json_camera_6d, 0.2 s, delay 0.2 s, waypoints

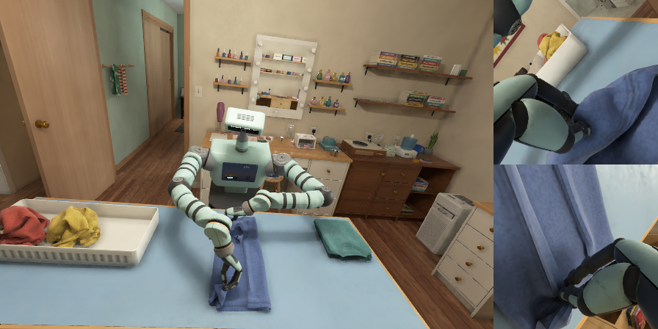R -70 400 731, -36 93 -7, 90 36 24, 0, tips 15 39 103, 18 49 106, 3 37 101. L -88 268 995, -37 86 36, 92 31 22, 0, tips 15 -39 102, 19 -49 106, 5 -43 104. Base. Camera 1514, 11 -91 -41
{"right": {"position": [-0.070, 0.400, 0.731], "rotation": [-0.247, -0.027, 0.969, 0.900, 0.365, 0.239], "gripper": 0.000, "thumb": [0.015, 0.039, 0.103], "index": [0.018, 0.049, 0.106], "middle": [0.003, 0.037, 0.101]}, "left": {"position": [-0.088, 0.268, 0.995], "rotation": [-0.077, -0.413, 0.907, 0.924, 0.312, 0.220], "gripper": 0.000, "thumb": [0.015, -0.039, 0.102], "index": [0.019, -0.049, 0.106], "middle": [0.005, -0.043, 0.104]}, "base": [0.000, 0.000, 0.000]}

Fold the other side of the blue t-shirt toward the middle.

{"right": {"position": [-0.052, 0.416, 0.740], "rotation": [-0.281, -0.043, 0.959, 0.856, 0.440, 0.270], "gripper": 0.000, "thumb": [0.019, 0.071, 0.080], "index": [0.016, 0.020, 0.090], "middle": [0.004, 0.032, 0.098]}, "left": {"position": [-0.065, 0.291, 1.007], "rotation": [-0.072, -0.416, 0.907, 0.898, 0.369, 0.241], "gripper": 0.000, "thumb": [0.018, -0.069, 0.081], "index": [0.016, -0.020, 0.090], "middle": [0.004, -0.033, 0.098]}, "base": [0.001, 0.000, 0.000]}
